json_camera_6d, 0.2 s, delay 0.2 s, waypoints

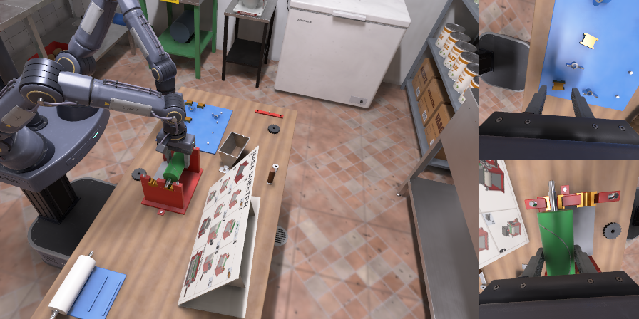R -206 8 1050, -8 67 73, -97 -22 10, 51. L -287 -167 1279, -8 67 73, 99 11 1, 44. Base. Camera 933, 8 -67 -73
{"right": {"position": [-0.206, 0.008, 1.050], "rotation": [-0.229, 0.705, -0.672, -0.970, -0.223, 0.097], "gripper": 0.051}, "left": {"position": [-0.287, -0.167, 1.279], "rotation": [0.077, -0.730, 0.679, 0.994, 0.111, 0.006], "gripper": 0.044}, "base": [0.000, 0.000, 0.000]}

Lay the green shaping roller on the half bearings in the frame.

{"right": {"position": [-0.207, 0.013, 1.055], "rotation": [-0.229, 0.706, -0.670, -0.970, -0.222, 0.098], "gripper": 0.042}, "left": {"position": [-0.287, -0.167, 1.279], "rotation": [0.075, -0.731, 0.679, 0.994, 0.108, 0.006], "gripper": 0.044}, "base": [0.000, 0.000, 0.000]}
